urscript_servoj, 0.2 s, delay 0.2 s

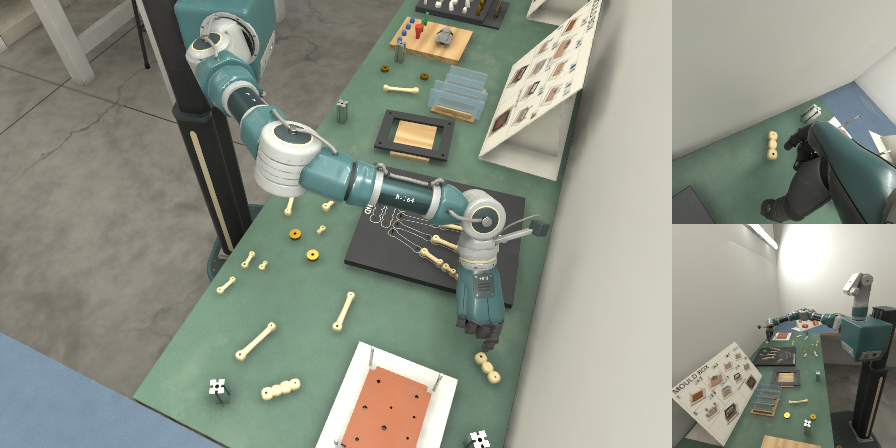R joints 102 55 -118 59 68 -71 90, 631 -544 67, 4 3 -100, 21 -98 -2, 50, tips 16 3 125, 15 92 126, 6 44 74, -10 40 66, -22 39 59. Torso joints 655. Base. Camera 439 -958 877, -10 59 -80, 99 16 -1
servoj([1.7758, 0.9544, -2.0671, 1.0311, 1.1955, -1.2394, 1.5713])
rq_move(122)
set_thumb([0.016, 0.003, 0.125])
set_index([0.015, 0.092, 0.126])
set_middle([0.006, 0.044, 0.074])
set_ring([-0.010, 0.040, 0.066])
set_little([-0.022, 0.039, 0.059])
set_torso([0.655])
set_base([0.000, 0.000, 0.0000])

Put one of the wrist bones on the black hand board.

servoj([1.6682, 0.9697, -1.9977, 0.8117, 1.3065, -0.9464, 1.0284])
rq_move(118)
set_thumb([0.015, 0.002, 0.125])
set_index([0.015, 0.091, 0.126])
set_middle([0.005, 0.044, 0.074])
set_little([-0.021, 0.040, 0.059])
set_base([0.000, 0.000, 0.0001])
